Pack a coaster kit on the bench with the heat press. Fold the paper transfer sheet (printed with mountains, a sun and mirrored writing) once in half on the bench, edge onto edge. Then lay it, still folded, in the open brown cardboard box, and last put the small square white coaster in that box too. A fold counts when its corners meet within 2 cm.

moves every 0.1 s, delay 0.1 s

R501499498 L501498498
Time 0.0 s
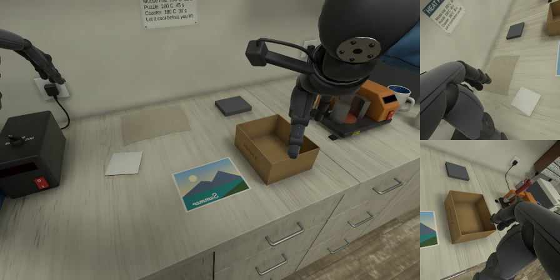C539 R541558328500600500537500593096t517487622i529606624m506607625r482607621e602522271 L415547346500600500462500407096t517513622i529394623m506393625r482393621e369551281

R500501498501498499500t500506502i499494501m500494500r501494500 L506505498501501499500
R498504497503494497500t500511502i499489501m500488500r501488500 L514515499504503498500
R497507495505490495500t500511501i499489501m500488500r501488500 L523525499506506497500
R496510494506486494500t500512500i499488500m500488500r501489500 L530533499507508496500
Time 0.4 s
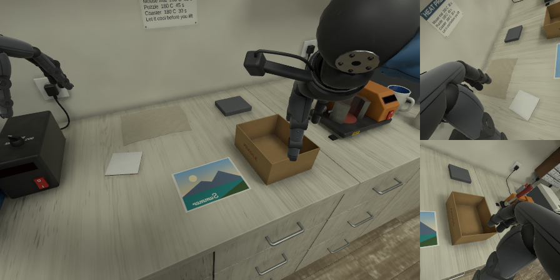C539 R540559328503600503531496595087t517495624i528597625m506599625r483598621e603522271 L420552347502600504459504409096t517513622i529394623m506393625r482393621e369554280

R496511494507485494500t500510500i499488500m500488500r501488500 L533537499508508495500
R496511494507485494500t500511500i499489500m500488500r501488500 L534538498509509495500
R495512494507485493500t500503500i500501500m500499500r501494500 L534537498509509495500
R495512494507485493500t500513500i500496500m500498500r500496500 L535537499508509495500e501514488
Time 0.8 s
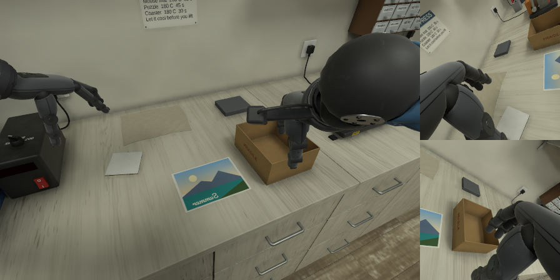C539 R539565326511598515508484598060t517508624i527584625m506585625r484584621e606525269 L434569347510598515449518416096t517513622i529394623m506393625r482393621e369565274

R496512494507485494500t500501500m500497500r500498500 L536536501506509496500e500503496
R496511494507485494500t500503500i500496500r500497500 L539533502505510497500
R496512494507485494500m500499500 L543529503503511499500
R496512494507485493500t501514498i500493499m500497499e508505495 L545525505501512501500
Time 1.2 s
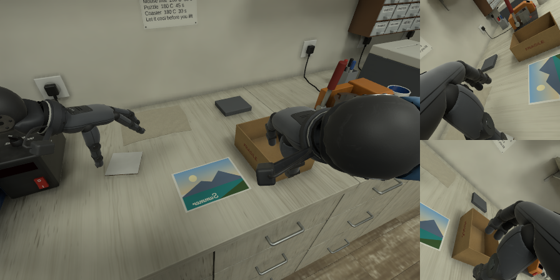C539 R536570325516594529483474595054t517512624i527582625m506582625r484581621e609528268 L451585349518596521438527426096t517513622i529394623m506393625r482393621e370567272

R497511495507486494500t500501500i500498500m500498500 L542520506499512503500
R498508496505489495500t500507499i500495499m500496499 L534514505498510504500
R498507495504490496500t499494500i500502500m500499500 L531510505497508505500e527432546
R497508495505489496500 L535510506496509506500e540447549
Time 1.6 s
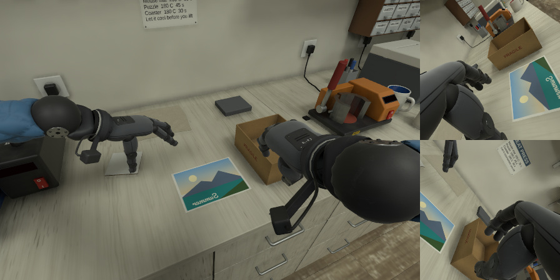C539 R535575323518590541462468587044t517518623i526577624m506580624r484581621e612531266 L468593351515598516425522437096t517513622i529394623m506393625r482393621e373541290

R497511495506487495500 L545512507495512507500e554453553
R497512494507485493500 L551512508495514507500e566458551
R497512494507485493500 L552513508494514508500e571467544
R497512494507485494500 L547515508495512507500e565483535
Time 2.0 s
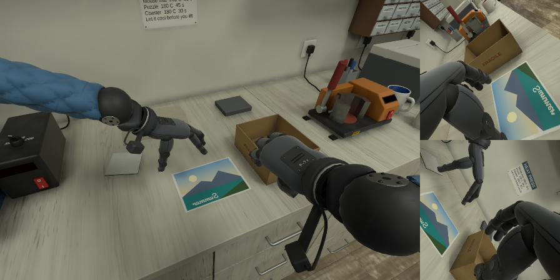C539 R533580322516583553442465574050t516514623i527580624m506580624r484581621e615534264 L487600354506600505413508451096t517513622i529394623m506393625r482393621e395520312

R496512493507485494500 L539518508497508504500e553500527
R496512493507485493500 L528519507499505502500
R495512494507485493500 L517516505
R496512495507485494500 L508510503
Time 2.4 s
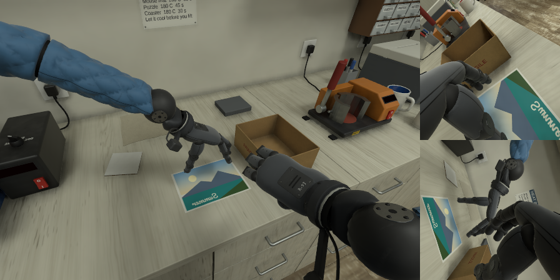C539 R531586320511576564423465554050t516513623i527580624m506580624r484581621e619539260 L502609357500600500408500461096t517513622i529394623m506393625r482393621e418518324

R497512495507485494500e508506492 L503503500
R497512495507485493500 L500500499
R497512496507485493500
R497513495507485493500
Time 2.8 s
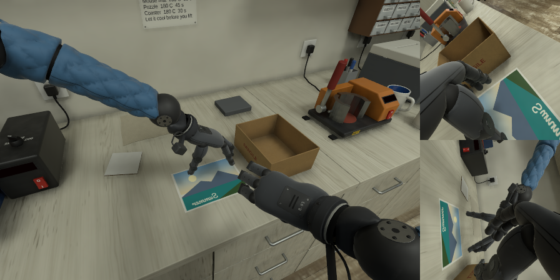C539 R529591319502567574410469531050t516513623i527580624m506580624r484581621e622542257 L503611358500600500408500461096t517513622i529394623m506393625r482393621e421519326

R497512495507485494500
R497512495507485494500
R497512495507485493500
R497512496507485493500
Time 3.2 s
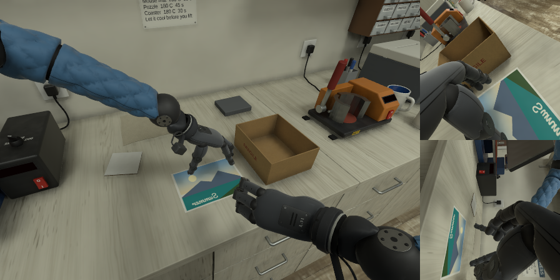C539 R527597317491559580403477506050t516513623i527580624m506580624r484581621e624545255 L503611358500600500408500461096t517513622i529394623m506393625r482393621e421519326

R497512496506485493500
R497512496506485493500
R496511495507485494500
R497511495507486494500
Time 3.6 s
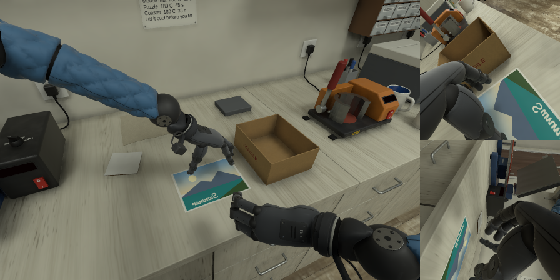C539 R525603316477552582403488481050t516513623i527580624m506580624r484581621e624547254 L503611358500600500408500461096t517513622i529394623m506393625r482393621e421519326

R498510497506487494500
R498508497504490495500
R498505498503493497500
R499502498502495498500
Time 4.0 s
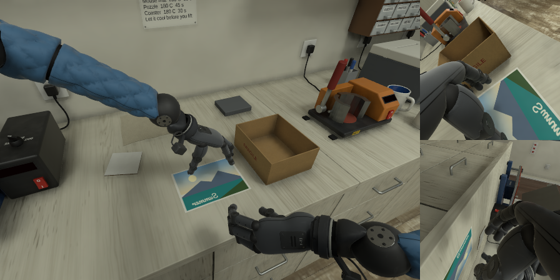C539 R524607315467548581407498463050t516513623i527580624m506580624r484581621e624550254 L503611358500600500408500461096t517513622i529394623m506393625r482393621e421519326

R500500498501498499500
R500499499
hold
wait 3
R500497498 L500498497
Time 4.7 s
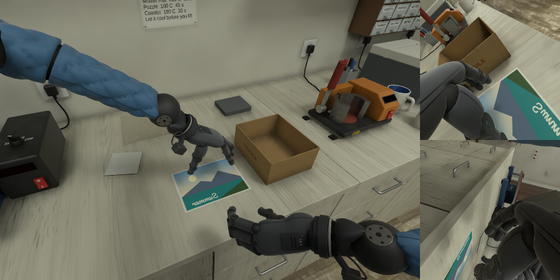C539 R524608315465547581408500461050t516513623i527580624m506580624r484581621e624550254 L503611358500600500408500461096t517513622i529394623m506393625r482393621e421519326

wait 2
L500498498
hold
L500501498
L498513498
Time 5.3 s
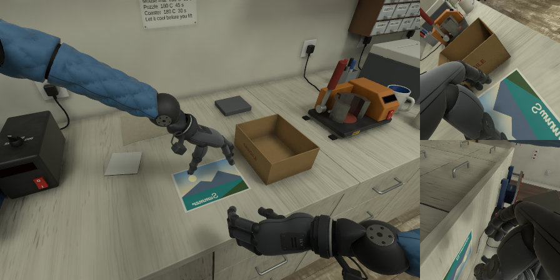C539 R524607314465547581408500461050t516513623i527580624m506580624r484581621e624550254 L503610358500600500408500461096t517513622i529394623m506393625r482393621e421519325

L496524497
L497527497
L498524498
L499515498
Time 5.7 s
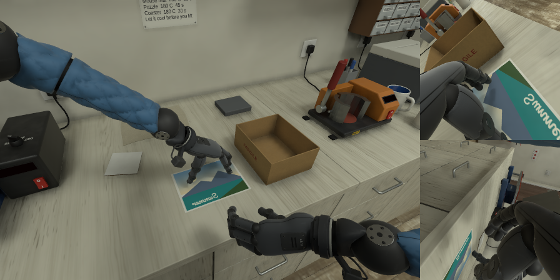C539 R524607314465547581408500461050t516513623i527580624m506580624r484581621e624550254 L502621357500600500408500461096t517513622i529394623m506393625r482393621e423523327

L500507498
hold
L499502498
hold
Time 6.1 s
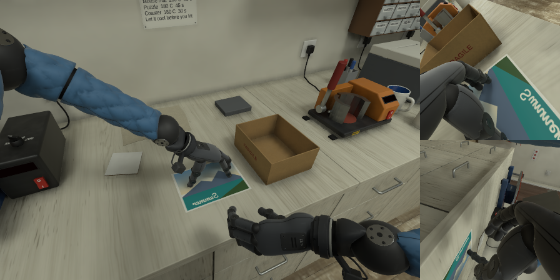C539 R524607315465547581408500461050t516513623i527580624m506580624r484581621e624550255 L502623358501600501408501461096t517513622i529394623m506393624r482393621e423527328

hold
Lt501494502i500501500
Lt502486502i500504501
Lt502485502i499508502m500510500
Lt501492501i499511502m500516501
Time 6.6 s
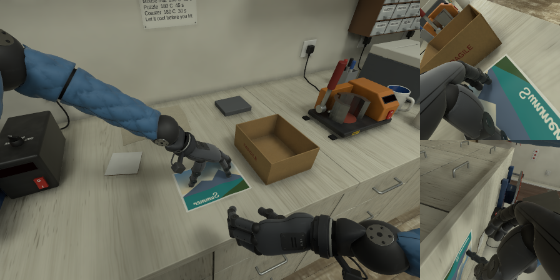C539 R524607315465547581408500461050t516513623i527580624m506580624r484581621e624550255 L502623358501600501408501461096t518507624i529397624m506393624r482393621e423527328

Lt501490500i499510502
Lt503482499i499508501m500515500
R499498499 Lt502485499i499507500m500515499
Lt501490500m500515499
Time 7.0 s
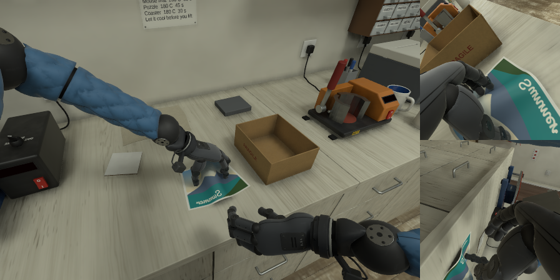C539 R524607315465547581408500461050t516513623i527580624m506580624r484581621e624550255 L502623358501600501408501461068t519493624i528408626m506409624r482393621e423526328

Lt501492500i499506500m500512500
Lt501496501i499507500m500505501
Lt501494501i499507500
Lt501494500i499508499m500499500
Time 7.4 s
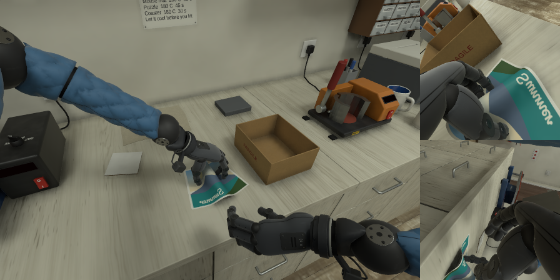C539 R524607315465547581408500461050t516513623i527580624m506580624r484581621e624550255 L502623358501600501408501461054t520487624i527413626m506422624r482393621e423526328

hold
Lt501494499i500505499
hold
hold
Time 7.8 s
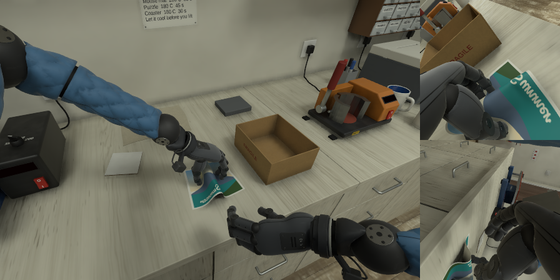C539 R524607315465547581408500461050t516513623i527580624m506580624r484581621e624550255 L502623358500600500408500461049t520485624i527418625m506421624r482393621e424526328

R500499499 Lt501498500i500503500
Lt500501500i500504500
Lt500503500
L499502498t500505500i500502500
L498501498i500502500
Lt500504501i500502500
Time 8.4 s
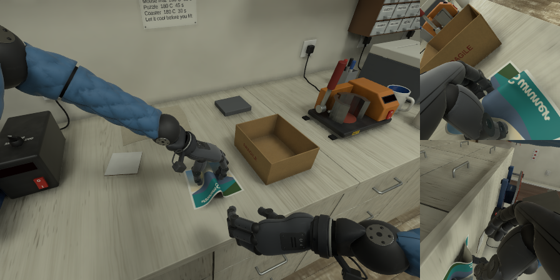C539 R524607315465547581408500461050t516513623i527580624m506580624r484581621e624550255 L502623358500600500408500461049t520486623i527420625m506421624r482393621e423526328

Lt500501501
L499501498t500499501
Lt500497500i500499500
Lt496496499
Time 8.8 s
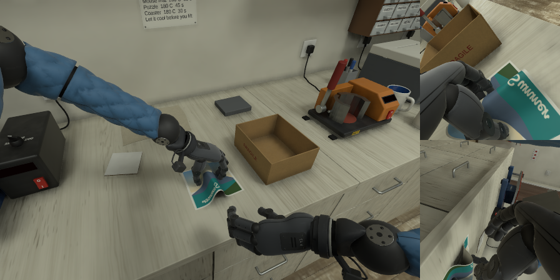C539 R524607314465547581408500461050t516513623i527580624m506580624r484581621e624550255 L502623358500600500408500461050t520488624i526422625m506421624r482393621e423526328

Lt493494498
Lt490493497
Lt493496498
Lt501502500i500499500
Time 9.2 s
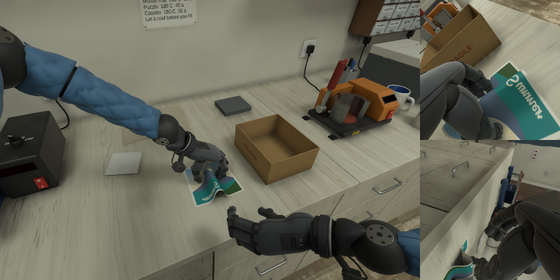C539 R524607314465547581408500461050t516513623i527580624m506580624r484581621e624550255 L502623358500600500408501461044t512482622i526421625m506421624r482393621e423526328

Lt505504502i500498500
Lt505504502
Lt503502501i500499500
Lt504503501
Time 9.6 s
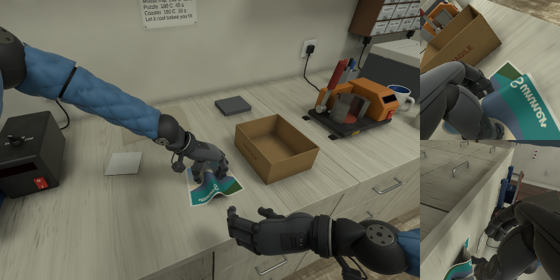C539 R524607314465547581408500461050t516513623i527580624m506580624r484581621e624550255 L502623358501600501408501461048t515485623i527420625m506421624r482393621e423526328

Lt505504501i500501500
Lt507505501
Lt506505500
Lt503503500
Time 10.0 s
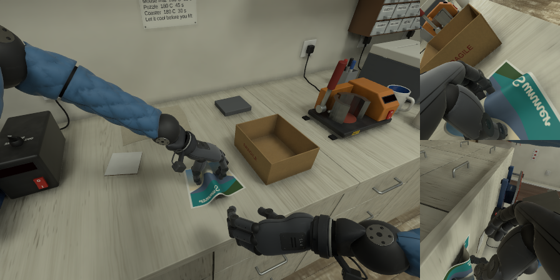C539 R524607314465547581408500461050t516513623i527580624m506580624r484581621e624550255 L502623358500600500408500461051t519488624i527420625m506421624r482393621e423526328

Lt499501499
Lt494497499
Lt495503500i500495500m500495500r499494498
Lt500511501i501490500m500485501r499489496
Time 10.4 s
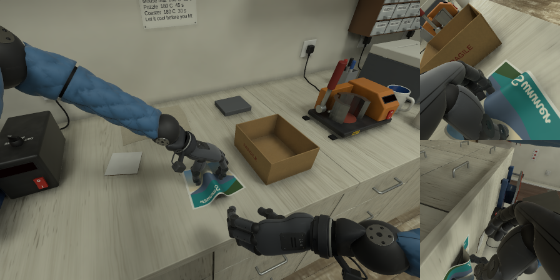C539 R524607314465547581408500461050t516513623i527580624m506580624r484581621e624550255 L502623358500600500408500461052t518489623i527420625m506421624r482393621e423526328

Lt506512502i501492501m500485501
Lt512510501m500485500
Lt507512499i500498501m500485499
Lt499514497i500497501m500485499
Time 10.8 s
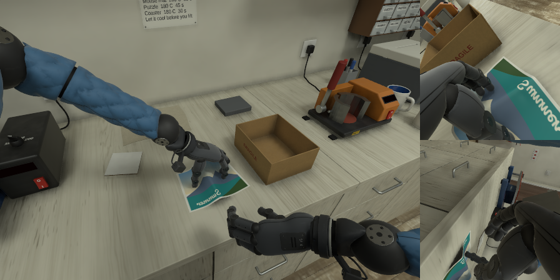C539 R524607314465547581408500461050t516513623i527580624m506580624r484581621e624550255 L502623358500600501408501461077t524501625i527411625m506405625r481382617e423526328

Lt495510497i500496500m500485497
Li501495500m500488498
Lt497501500i501494500m500491499
L500500498
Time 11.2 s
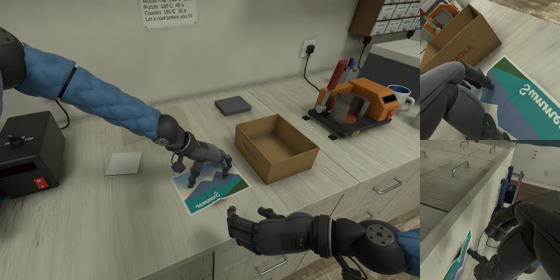C539 R524607314465547581408500461050t516513623i527580624m506580624r484581621e624550255 L502623358501600500408501461096t521512622i528407626m506387622r481382617e423526328

Li501495499m500495500
Li501491498m500495500
Li501489497
Li501493498
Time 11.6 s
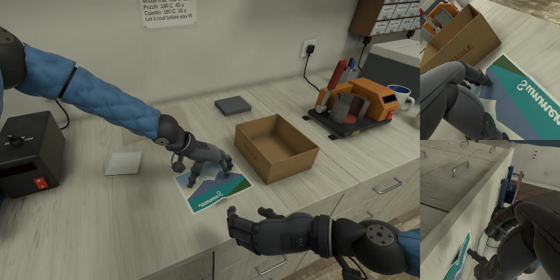C539 R524607314465547581408500461050t516513623i527580624m506580624r484581621e624550255 L502623358500600500408500461096t520513622i529398625m506380622r481382617e423526328

Li500496499
Li500499500
R500498499 L500498498t500501500
Re500500501 Le502500500
Re501500503 L500498498i500501500e501502500
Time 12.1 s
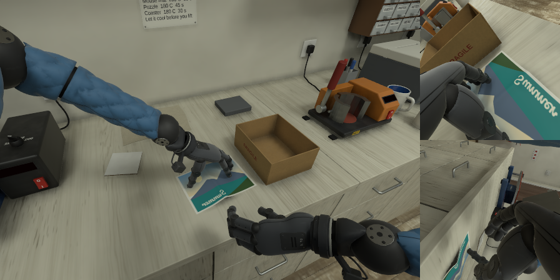C539 R524607314465547581408500461050t516513623i527580624m506580624r484581621e624549254 L502623357500600500408500461096t520513622i529393623m506379622r481382617e423526328

Re502501504 L500498498e499503500
R500498499e502501504 Le498504500
Re502500504 Li500501501e498505500
Re502501504 L500499498i500502501e498506500
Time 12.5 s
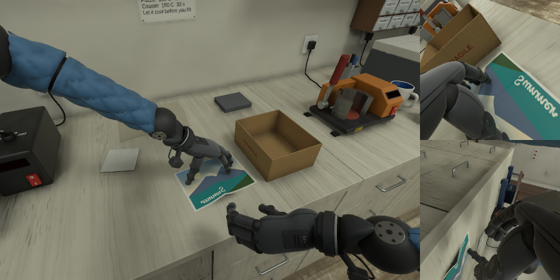C539 R523601312465547581408500461050t516513623i527580624m506580624r484581621e624543254 L501617356500600500408500461096t520513622i529394623m506379622r481382617e421521326

R499499499e501502503 Li500501501e498507500
R500500499e501502503 L500499498i500499500e499506500
L500499498e502504501
Le501502501
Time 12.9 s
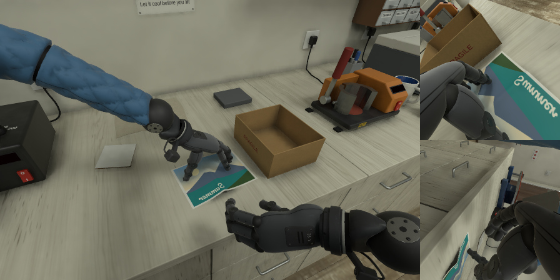C539 R522595310465547581408500460050t516513623i527580624m506580624r484581621e624536253 L500611353500600500408500461096t520513622i529395624m506379622r481382617e419517323

hold
hold
hold
hold
hold
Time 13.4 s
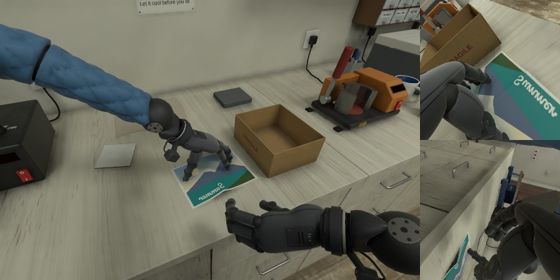C539 R522595310465547581408500461050t516513623i527580624m506580624r484581621e624537253 L500611353500600500408500461096t520513622i529394623m506379622r481382617e418517323

L500493498
L501488498500499500500
L504489498502495501500
L507494497505492503500
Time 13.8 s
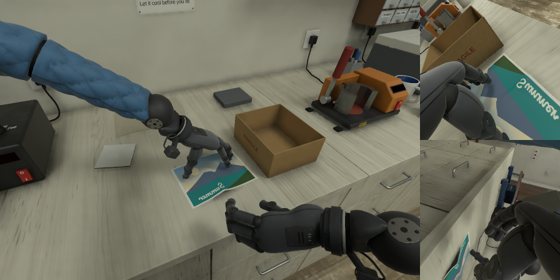C539 R522595310465547581408500461050t516513623i527580624m506580624r484581621e624537253 L501608353500600501409500459096t520513622i529394623m506379622r481382617e418516323

L510498498506490503500
L511503499507489502500
L509506500506491501500
L505507500
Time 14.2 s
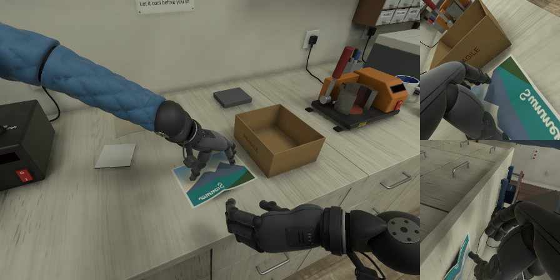C539 R522595310465547581408500461050t516513623i527580624m506580624r484581621e624537253 L505608353495599510416501446096t520513622i529394623m506379622r481382617e420518324

L502506499501499500500
L500505499
hold
hold
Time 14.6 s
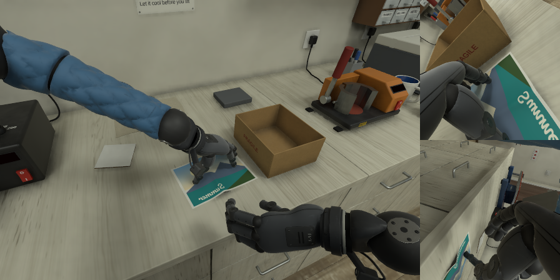C539 R522595310465547581408500461050t516513623i527580624m506580624r484581621e624537253 L506611354495599511417502444096t520514622i529394623m506379622r481382617e422522326

hold
Lt500502500i500503501
Lt500489502i500505501
Lt498484503i499509503
Lt498486503i499510503
L499501499i499509502
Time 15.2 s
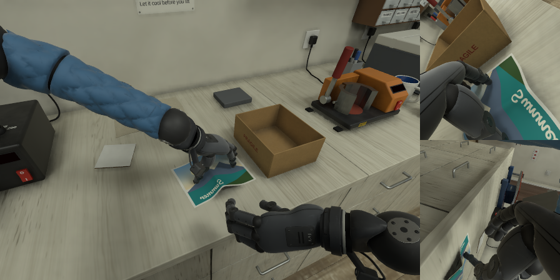C539 R522595310465547581408500461050t516513623i527580624m506580624r484581621e624537253 L506611354495599511417502444096t519509623i529398625m506379622r481382617e422522326

Lt499496500i500502500
Lt499502499i500497499
Lt499500499i500501500
Lt500496500i499506501
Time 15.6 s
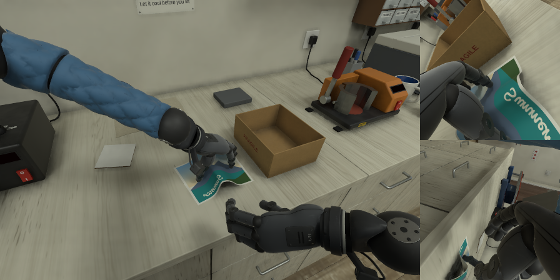C539 R522595310465547581408500461050t516513623i527580624m506580624r484581621e624537254 L506611354495599511417502444096t517503624i528402626m506379622r481382617e422522326

Lt501494500i499507501
Li499509501
Li499508501
Lt502497501i499509501
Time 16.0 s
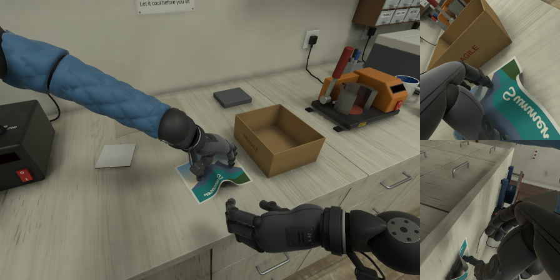C539 R522595310465547581408500461050t516513623i527580624m506580624r484581621e624537254 L506611354495599511417502444093t517501623i528405626m506379622r481382617e421522326

Lt503496501i499511501
Lt505492500i500503500
Lt505485500i499509500
Lt504479500i499510500
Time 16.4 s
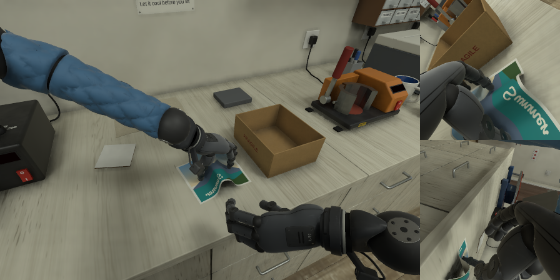C539 R522595310465547581408500461050t516513623i527580624m506580624r484581621e624537254 L506610354495599511417503444087t519498623i528409626m506379622r481382617e421522326

Lt503472498i499514500
Lt502470496i499515499
Lt500474495i499513499
Lt498501501i499512499
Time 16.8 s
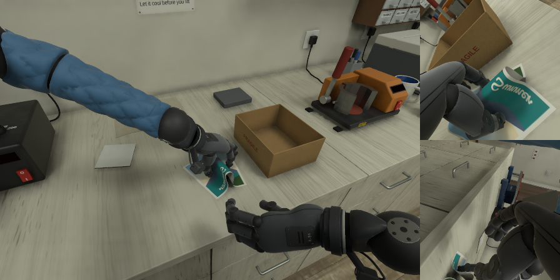C539 R522595310465547581408500461050t516513623i527580624m506580624r484581621e623537254 L506610354496599511417503444053t522468621i527419626m506379622r481382617e421522326

Lt497516503i499509499
Lt498521504i500504499
Lt499515502i500499499
Lt500519501i501493499
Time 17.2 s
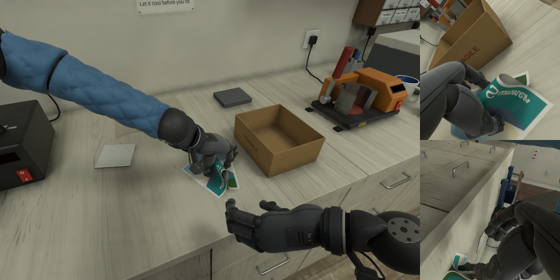C539 R522595310465547581408500461050t516513623i527580624m506580624r484581621e624537254 L506610354496599511417503444056t520476623i526427625m506379622r481382617e421522326

Lt501519500i500495499
Lt502516500i500498500
Lt503509500
Lt502503500
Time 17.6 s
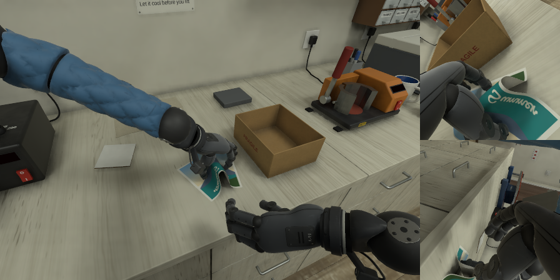C539 R522595310465547581408500461050t516513623i527580624m506580624r484581621e623537254 L506610354495599511417502444072t520489623i526421624m506379622r481382617e422522326

Lt501500499
Lt500499499
Lt499499499
Rt500501500r500499500 Lt497500501i500502501
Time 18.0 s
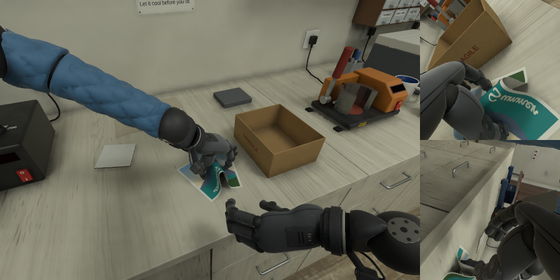C539 R522595310465547581408500461050t516513623i527580624m506580624r484581621e624537254 L506610354495599511417502444072t521488623i526421624m506379622r481382617e422522326

R498502507500499501500t500505500i500495500m500496500r500495500 Lt497497502
R495507518499498502500 Lt497495503i500503501
R491512529499497503500t500501500i500499500m500500501 Lt499492502i500503500
R489516538499495504500t501509499i500496500m500499500 Lt501490501i500503499
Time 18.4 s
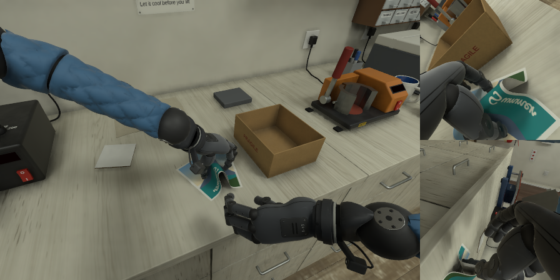C539 R521597316462547580409498459042t517517623i526576624m506576624r485576621e622541255 L506610354495599511417502444070t517487625i526422626m506379622r481382617e421522326

R488516539498495504500t500501500i500499500m500498500 Lt503490500i500500499
R488513536498497503500t501506500i500496500 Lt505492499i500498500
R488508530500498502500t500497501i500501500 Lt506494497
R489504524 Lt507496496
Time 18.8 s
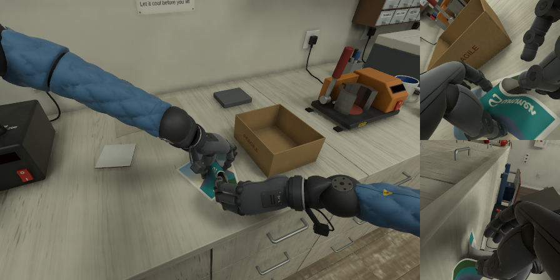C539 R515604333455547576412492453036t517521623i526573624m506575624r485576621e614555263 L506610354494599510417501444068t518486625i526423625m506379622r481382617e422521326

R491502518 Lt507496495
R492501514 Lt504497496i500498500
R494500511 Lt497503501i500495500
R496499507 Lt495504503i501493499
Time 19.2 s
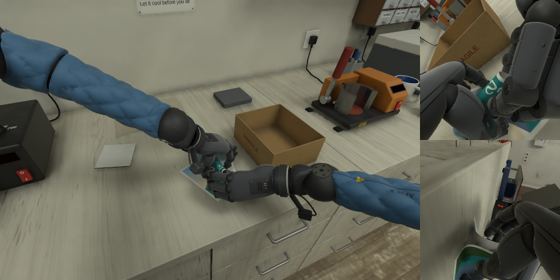C539 R511605341454546576412492453040t517519624i526575624m506575624r485576621e607559268 L506610354496599511417503444063t525481620i526424625m506379622r481382617e421522326

R498499503 Li501492499
R499499501 Lt497503502i501491500
Lt495505502i500501500
Lt494505502i500505501
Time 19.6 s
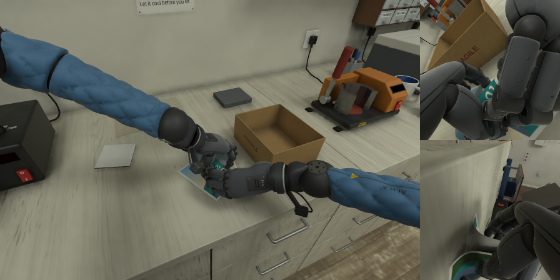C539 R510606343454546576412492452040t517518624i526575624m506575624r485574621e605559269 L506610354495599510417502444070t521483623i527415624m506379622r481382617e421522326

Lt493505502
Lt495506501i500504501
Rr500503500 L498504499t498506500i500502500
R498499499499500500500 Lt502507499
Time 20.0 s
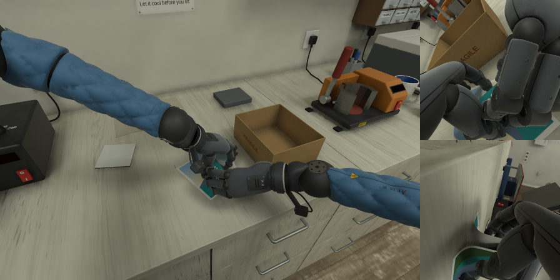C539 R510605343455546576412492453040t517518624i526575624m506575624r485573621e605559269 L506610354495599510417502444070t515486625i526421625m506379622r481382617e422521326

Lt507506498
Rr500504501 Lt511501497
Rr500504501 Lt513496496
Lt511493496
